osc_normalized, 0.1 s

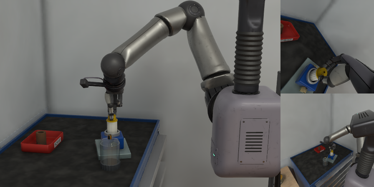R 402 -239 121, 0 -1 -100, -3 -100 0, 21, tips 12 22 104, 20 55 105, 6 56 105, -8 34 53. Base. Camera 331 1065 532, -1 -97 -25, -100 1 0

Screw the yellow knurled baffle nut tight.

[0.001, 0.005, 0.002, -0.005, 0.004, -0.005, 0.86, 0.005, 0.046, -0.005, 0.000, 0.000, 0.000, 0.000, 0.007, -0.006, 0.000, 0.000, 0.000, 0.000, 0.000, 0.000]
